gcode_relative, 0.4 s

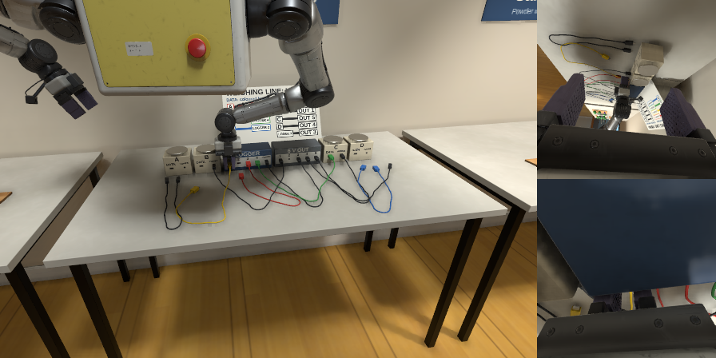R 337 -34 781, 0 0 -100, 18 -98 0, 17. L 223 385 1030, 8 -46 -88, 99 17 0, 94. Base. Camera -706 -210 1270, 88 3 -47, 2 -100 -2

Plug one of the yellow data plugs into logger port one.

T1 G91 G1 X-0.1 Y0.0 Z-0.4 A0.1 B-0.1 C0.0 S31.7
